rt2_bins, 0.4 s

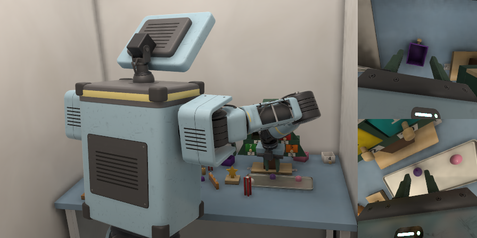R 533 -228 56, 27 3 -96, 12 -99 0, 34. L 610 27 63, 31 3 -95, 10 -100 1, 66. Base. Camera -937 -794 765, 78 55 -28, 55 -83 -8

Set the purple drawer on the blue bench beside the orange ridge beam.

0 128 128 128 128 128 128 175 132 128 108 130 128 128 101 128 128 128
